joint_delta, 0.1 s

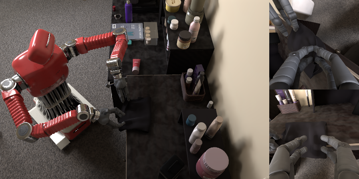R joints 110 18 -75 83 -112 48 -63, 757 103 63, 57 65 -50, 71 -70 -9, 37, tips 18 -27 146, 18 26 146, -18 28 147, -18 -28 146. L joints 128 55 -87 109 -96 71 -145, 668 219 57, 57 -22 -79, -73 30 -61, 0, tips 19 3 147, 18 -6 148, -18 -9 148, -18 6 148. Torso joints 135. Camera 1248 -284 1300, -39 40 -83, 72 70 0

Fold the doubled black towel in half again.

R499509515522500519571501t500498500i500502500m500501500r500500501 L491525510528467459510500t500475484i500538473m500540474r500462473
